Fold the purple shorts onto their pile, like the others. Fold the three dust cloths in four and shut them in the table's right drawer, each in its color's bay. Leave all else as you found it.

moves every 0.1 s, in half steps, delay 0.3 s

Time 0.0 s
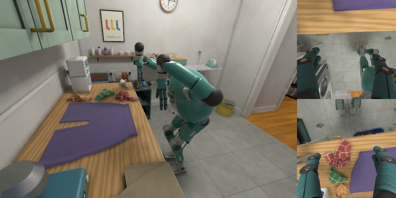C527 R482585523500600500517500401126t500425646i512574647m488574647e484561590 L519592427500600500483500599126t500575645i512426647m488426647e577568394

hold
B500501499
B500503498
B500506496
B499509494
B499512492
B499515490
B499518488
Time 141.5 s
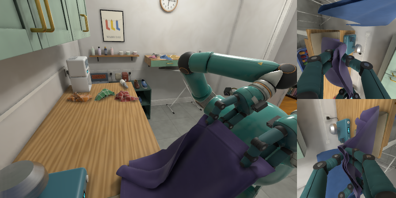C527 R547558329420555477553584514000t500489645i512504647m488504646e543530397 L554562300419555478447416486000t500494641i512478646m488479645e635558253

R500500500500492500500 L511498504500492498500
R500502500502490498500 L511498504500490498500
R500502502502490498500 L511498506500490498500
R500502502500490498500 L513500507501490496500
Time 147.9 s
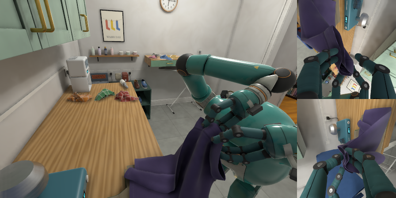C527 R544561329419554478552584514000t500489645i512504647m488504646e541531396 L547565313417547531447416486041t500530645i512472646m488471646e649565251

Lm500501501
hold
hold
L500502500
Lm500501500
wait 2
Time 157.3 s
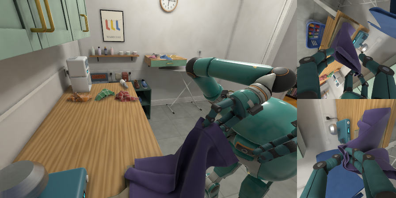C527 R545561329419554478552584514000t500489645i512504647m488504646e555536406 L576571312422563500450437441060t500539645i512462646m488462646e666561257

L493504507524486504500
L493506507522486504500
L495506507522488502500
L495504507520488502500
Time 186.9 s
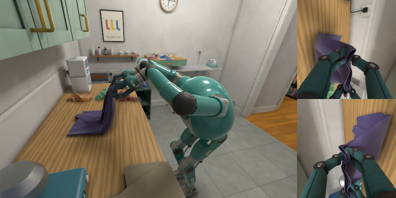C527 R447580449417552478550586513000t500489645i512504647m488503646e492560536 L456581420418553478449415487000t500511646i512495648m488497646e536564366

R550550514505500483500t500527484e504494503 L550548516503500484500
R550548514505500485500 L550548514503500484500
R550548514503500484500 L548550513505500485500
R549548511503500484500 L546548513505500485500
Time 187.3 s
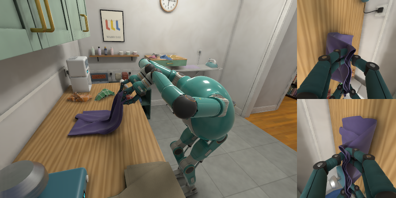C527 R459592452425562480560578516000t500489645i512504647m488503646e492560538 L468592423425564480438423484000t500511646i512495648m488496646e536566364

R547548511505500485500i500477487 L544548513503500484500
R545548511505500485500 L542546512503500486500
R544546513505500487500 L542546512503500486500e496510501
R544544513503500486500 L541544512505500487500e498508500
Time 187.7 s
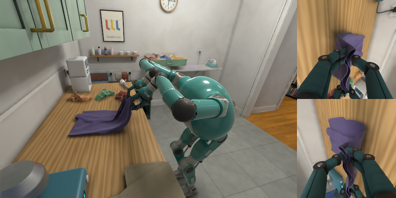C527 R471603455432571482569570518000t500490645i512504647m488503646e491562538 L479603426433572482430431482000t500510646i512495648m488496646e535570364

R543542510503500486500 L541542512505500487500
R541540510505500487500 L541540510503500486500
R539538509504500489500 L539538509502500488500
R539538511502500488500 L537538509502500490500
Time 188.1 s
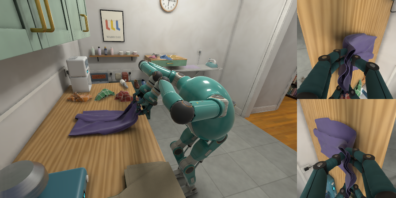C527 R481613458440578484576562520000t500490645i512504647m488503646e490565538 L489614429440579484424438480000t500510646i512495648m488496646e534572364

R539536509502500490500 L537536511502500490500
R537534509503500493500 L537534511503500493500
R535534509503500493500 L535532509503500493500
R533532508501500492500 L533530508501500492500
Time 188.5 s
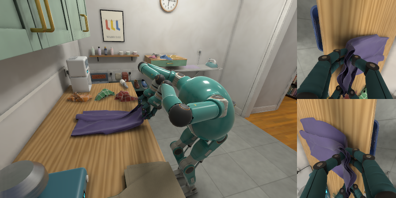C527 R490622460447584486581555522000t500490645i512504647m488503646e489568536 L498623431447584486419446479000t500510646i512495648m488496646e533576364

R533530510501500492500e498508491 L533528510501500492500
R531526510501500492500 L529526510501500494500
R519516506 L517516505
R506506501 L506506501500500498500
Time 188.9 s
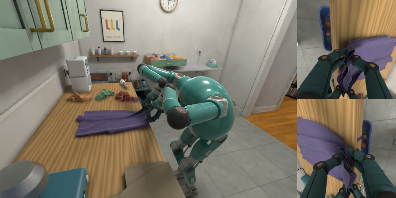C527 R498630462452587487584550522000t500490645i512504647m488503646e488572534 L505630433452587487416451478000t500510646i512495648m488496647e531580365

hold
hold
hold
hold
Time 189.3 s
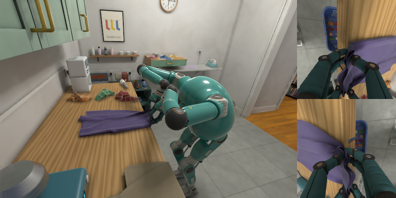C527 R502633464455588488585547523000t500490645i512504647m488503646e487573533 L510633434455588488415453478000t500510646i512495648m488496647e530582367

R500498500501500496500i500478487m500481489
R500498500501500494500t500513493i500492495m500495496
R500498500503500493500t500484501i500521501m500522502
R500498500503500493500t500466501i500540500m500536502
R500498500501500492500t500464501i500540499m500542500
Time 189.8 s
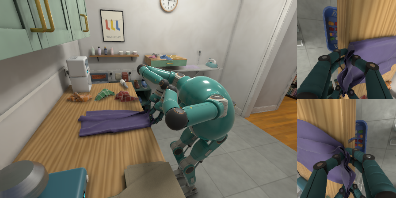C527 R502633464456589488586546523000t500490645i512504647m488503646e487572533 L510633434455588488415453478000t500510646i512495648m488496647e530582366

R500498500501500492500t500474499i500527498m500528498
R500498500501500492500t500489499m500513498
R500494500501500492500i500504500
R498470500503500494500
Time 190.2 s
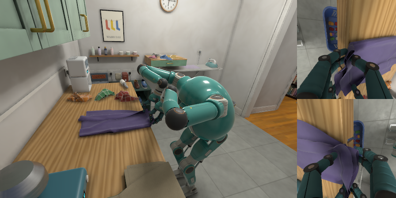C527 R502633464461591490588541523056t500462646i512536648m488535648e488572534 L510633434455588488415453478000t500510646i512495648m488496647e530582366

R496448497503500496500
R493444497500500498500
R487452495
R473458491499500504500
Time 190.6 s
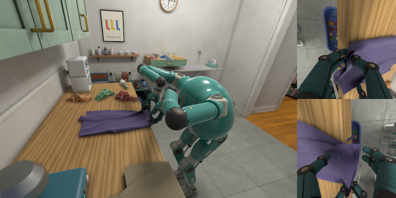C527 R502630464466594491590535524079t500452645i512548647m488548646e488571535 L510633434455588488414453478000t500510646i512495648m488496647e530582366

R460462484499500508500
R447470478498500510500
R441480477499500508500e501494496
R462490487499500506500
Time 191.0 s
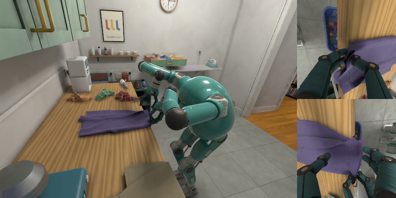C527 R499619462466594491590535524079t500452645i512548647m488548646e490566536 L510633434455588488415453478000t500510646i512495648m488496647e530582366

R487496495
hold
hold
hold
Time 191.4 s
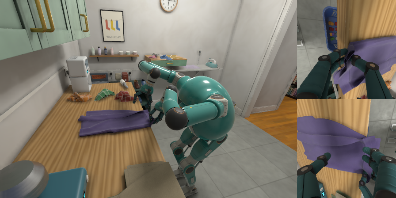C527 R488614458461591490588540524079t500452645i512548647m488548646e490564536 L509633434455588488415453478000t500510646i512495648m488496647e530582366

hold
hold
R502500498
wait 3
R478502490497500504500t500506500i500496500m500494500
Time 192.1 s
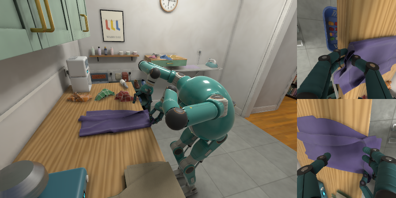C527 R488614458460591490588541524079t500452645i512548647m488548646e490564535 L510633434455588488415453478000t500510646i512495648m488496647e530582366

R453502477497500506500
R442502471499500508500i500495500
R440502472498500510500t500504500i500495500m500495500
R438502472498500512500t500504500i500495500m500495500
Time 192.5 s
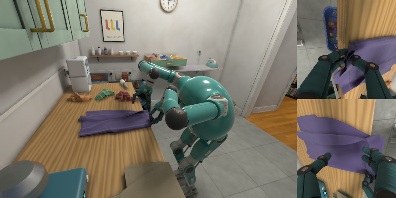C527 R485614456459590489587543523074t500454645i512546647m488545646e490565535 L510633434455588488415453478000t500510646i512495648m488496647e530582366

R433502469496500511500t500504500i500495500m500495500
R431502467496500511500t500505500i500495500m500495500
R429504466495500513500t500505500i500495500m500495500e498504477
R427504466495500513500t500505500i500495500m500495500
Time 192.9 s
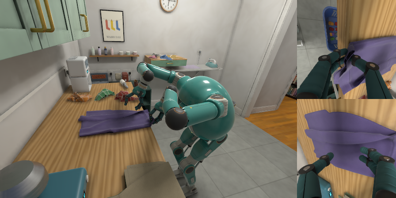C527 R471614450452587488584549523063t500460645i512540647m488539646e489567531 L510633434455588488415453478000t500510646i512495648m488496647e530582366

R425502467497500514500t500505500i500495500m500495500
R422502469497500514500t500505500i500495500m500495500
R421504467495500513500t500505500i500495500m500495500
R421506467496500511500t500505500i500495500m500495500
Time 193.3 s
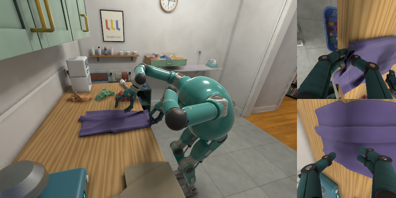C527 R455615442445582486579557521052t500465645i512535647m488533646e488569526 L510633434455588488415453478000t500510646i512495648m488496647e530582366

R421510467496500509500t500505500i500494500m500495500
R420516469496500509500t500505500i500494500m500495500
R420522471t500505500i500494500m500496500
R426528474499500506500t500505500i500494500m500496500
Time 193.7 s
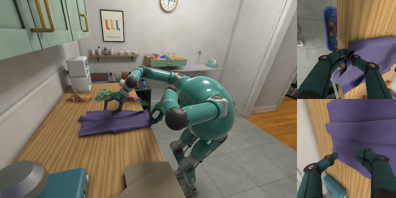C527 R437616435438577484574564520040t500471645i512529647m488528646e487573519 L510633434455588488415453478000t500510646i512495648m488496647e530582366

R433532475499500506500t500505500i500494500m500496500
R443532481497498506500t500505500i500494500m500496500
R452534485497498506500t500505500i500494500m500496500
R463542493t500505500i500494500m500496500
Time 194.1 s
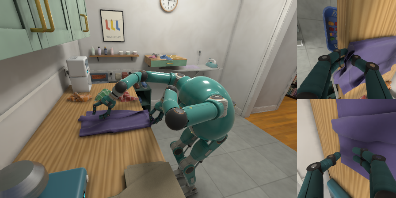C527 R420621429435574484572567519028t500478645i512522647m488523646e488579508 L510633434455588488415453478000t500510646i512495648m488496647e530582367

R471546501t500505500i500494500m500496500
R481532513t500505500i500494499m500496500e499512504
R490512522t500504500m500496500
R492500529t500503500i500498500m500496500
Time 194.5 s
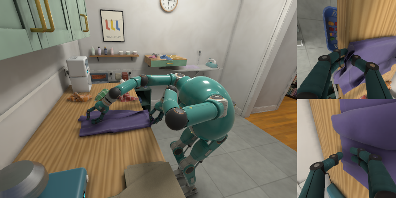C527 R410630426433572482570569519016t500484645i512515647m488518646e489586500 L510633434455588488415453478000t500510646i512495648m488496647e530582367

R492502531m500496500
R490500533i500499500m500499500
R490500533t500505498i500496498m500498499
R491498535t500501500i500499500m500498500
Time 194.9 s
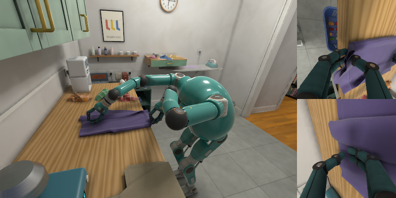C527 R407632431433572482569570519006t500488645i512510647m488513646e488587503 L510633434455588488415453478000t500510646i512495648m488496647e530582366

R491500539t500499501i500501501
R488502541t500498501i500502501m500499501
R488502541
R488500541
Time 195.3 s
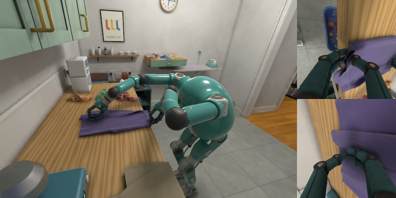C527 R405632440433572482569570519002t500490645i512509646m488510646e486587512 L510633434455588488415453478000t500510646i512495648m488496647e530582366

R490500541
R490500543
R490500543
R488500542i500501500m500501500e500492533
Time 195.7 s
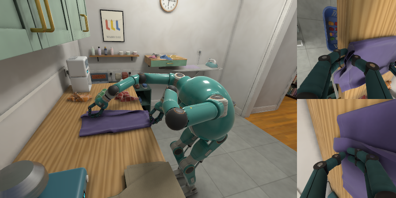C527 R403632448433572482569570519003t500489646i512509647m488510647e485587518 L510633434455588488415453478000t500510646i512495648m488496647e530582366

R488500542
R488500541
R490498541m500501500
R491494539
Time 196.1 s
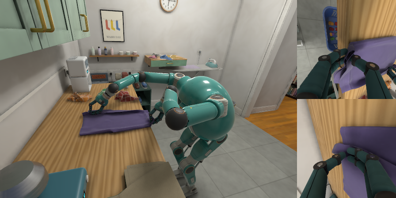C527 R400632457433572482569570519003t500489646i512510646m488509646e485586526 L510633434455588488415453478000t500510646i512495648m488496647e530582366

R493492535
R496488530i500499500
R499484526
R502478523
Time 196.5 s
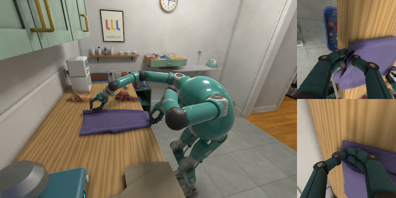C527 R398631466433572482569570519004t500489646i512511647m488510646e485586533 L510633434455588488415453478000t500510646i512495648m488496647e530582366

R506474520
R507472518
R508474514
R504482509
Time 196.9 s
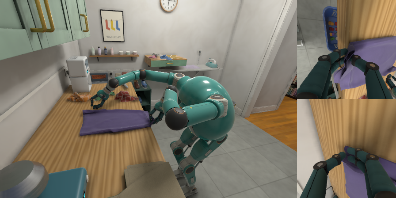C527 R398627472433572482569570519004t500489646i512510647m488510646e486584538 L510633434455588488415453478000t500510646i512495648m488496647e530582366

hold
hold
hold
R498498479500500502500
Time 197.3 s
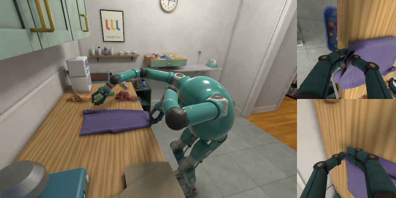C527 R400623474433572482569570519004t500489646i512510647m488510646e487581542 L510633434455588488415453478000t500510646i512495648m488496647e530582366

R495496460
R494496448499500504500
R492498448
R490498445499502504500
R490500443499502504500
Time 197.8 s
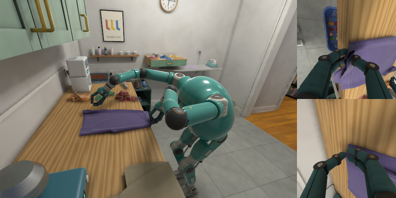C527 R399622470432571482569570519004t500489646i512510647m488510646e486582538 L510633434455588488415453478000t500510646i512495648m488496647e530582366

R493508440499500504500
R493516440499500506500e501510441
R494526448e504514448
R495534460499500504500e504518460
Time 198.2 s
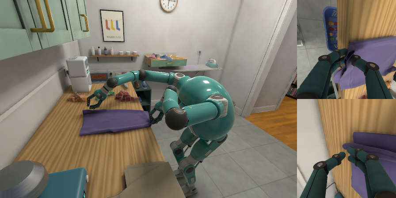C527 R397622458430569482567572518004t500489646i512510647m488510646e485583526 L510633434455588488415453478000t500510646i512495648m488496647e530582367

R498538479
R498538500
R495526515
R494510523
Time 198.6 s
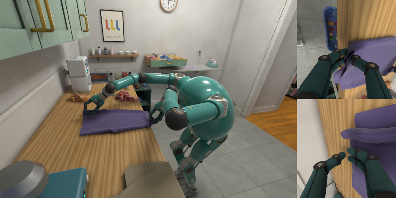C527 R396627446428567482565574517004t500489646i512510647m488510646e486586514 L510633434455588488415453478000t500510646i512495648m488496647e530582367

R492502529
R492504533i500501500
R492504533
R491504535
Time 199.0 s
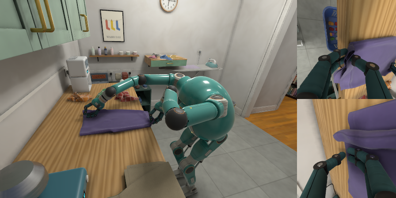C527 R395633448428567482565574517003t500489646i512509646m488510646e485589516 L510633434455588488415453478000t500510646i512495648m488496647e530582366

R493504535500500498500m500501501
R493502537
R493502539i500502501
R493502539
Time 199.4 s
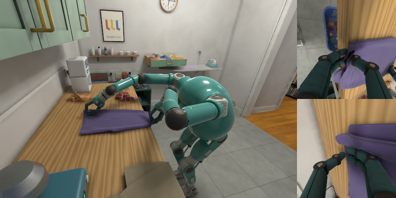C527 R393633455428567481565574517003t500489646i512509646m488509646e485589522 L510633434455588488415453478000t500510646i512495648m488496647e530582366

R494502540m500502501
R497500538i500502501
R500498535
R500496531
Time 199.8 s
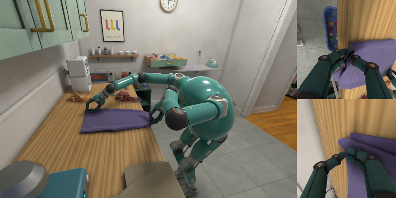C527 R392633464429567482565574517003t500489646i512509646m488509647e485589528 L510633434455588488415453478000t500510646i512495648m488496647e530582366

R503488525m500502500
R508480522
R511474518500500498500i500500499m500500499e506474522
R512474514i500499499e506480520
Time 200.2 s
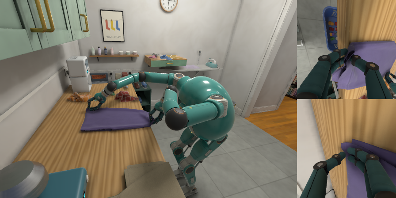C527 R392633471429568482565574517004t500489646i512510647m488510647e485588535 L510633434455588488415453478000t500510646i512495648m488496647e530582366

R507482507m500499500e506488513
hold
R498498500
hold
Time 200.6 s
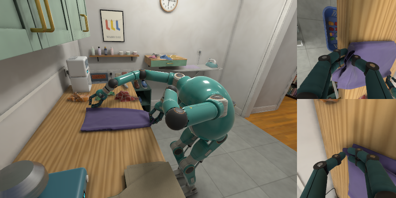C527 R394627475429568482566573517004t500489646i512510647m488511646e487584540 L510633434455588488415453478000t500510646i512495648m488496647e530582366

hold
R516486503t500494500i500505500m500505500
R533472506t500486500i500514500m500514500
R543462508500500498500t500478500i500521500m500521500
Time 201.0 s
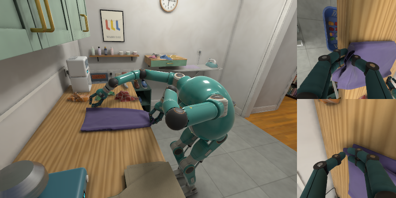C527 R394627476429568482566573517004t500489646i512510646m488510647e487584541 L510633434455588488414453478000t500510646i512495648m488496647e530582366

R549458509t500475500i500526500m500526500
R555458508t500478500i500522500m500522500
R562462508501500496500
R568470507i500507500
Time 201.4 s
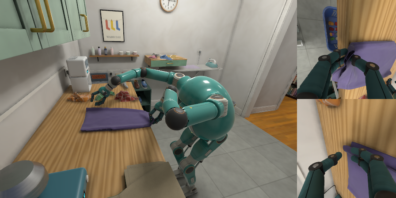C527 R400622477429568482566573517029t500476646i512522647m488522647e488581546 L510633434455588488415453478000t500510646i512495648m488496647e530582366

R574478506501500496500
R581486503
R586490500501500496500
R586492496e516480523
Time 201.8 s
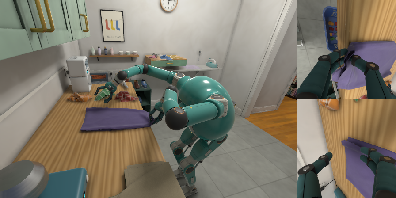C527 R414614479430570482567572517071t500455646i512543647m488543647e492575554 L510633434455588488415453478000t500510646i512495648m488496647e530582366

R589492492501500496500e512480512
R589494491501500494500e509484508
R586494488e506484501
R580496487501500496500
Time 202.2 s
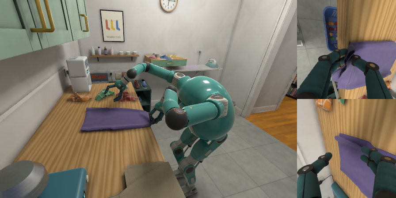C527 R432611479432571482568571518072t500455646i512544647m488544647e495572560 L510633434455588488414453478000t500510646i512495648m488496647e530582366

R578498486
R574496484503500496500
R568498484
R560500485
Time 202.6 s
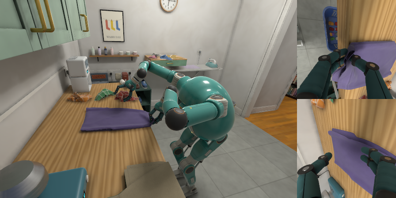C527 R451610477433572483570569518072t500455646i512544647m488544647e497568561 L510633434455588488414453478000t500510646i512495648m488496647e530582366

R549502489500500498500
R528502493
R509500498
hold
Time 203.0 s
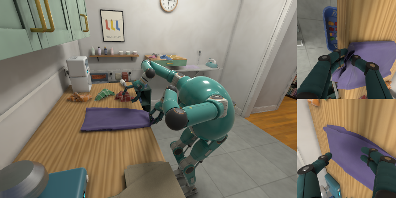C527 R467609473434573483571568519072t500455646i512544647m488544647e496566557 L510633434455588488415453478000t500510646i512495648m488496647e530582366

hold
L500500500
L496500499 B498500500
L493500497 B496500500
L491500496 B495500500
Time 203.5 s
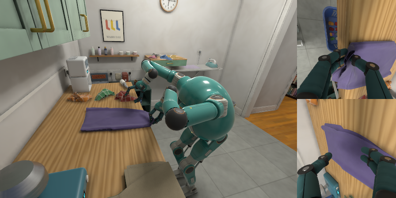C527 R470609473435574483572567519072t500455646i512544647m488544647e495565556 L510633434455588488415453478000t500510646i512495648m488496647e530582366

L489500494 B493499500
L483500493 B491499500
L481500492 B490499500
L480500490 B489498499
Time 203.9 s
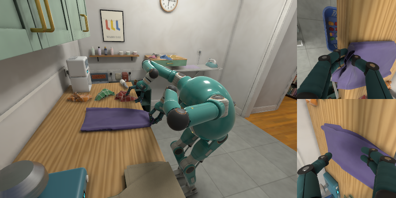C527 R472609473435574483572567519072t500455646i512544647m488544647e497565556 L509633434455588488414453478000t500510646i512495648m488496647e532582366

L478500490 B487498499
L475500491e508492491 B486499500
L474500489e507496493 B486499500
L472500487e508500489 B485498500
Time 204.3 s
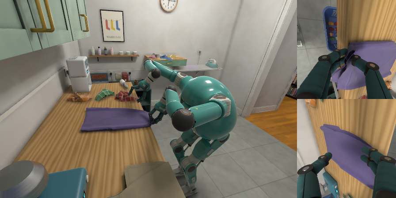C527 R476609475435574484572567519072t500455646i512544647m488544647e501565558 L509633434455588488414453478000t500510646i512495648m488496647e537583366

L472502487 B484498500
L472500489 B484498500
L472500487 B484498499
L470500486 B484498499
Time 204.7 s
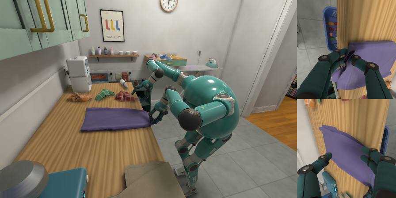C527 R482609477435574484572567519072t500455646i512544647m488544647e507565560 L509633434455588488414453478000t500510646i512495648m488496647e545582367

L470500488 B485498500
L474500489 B486498500
L476500489 B486499500
L476500489 B487499499
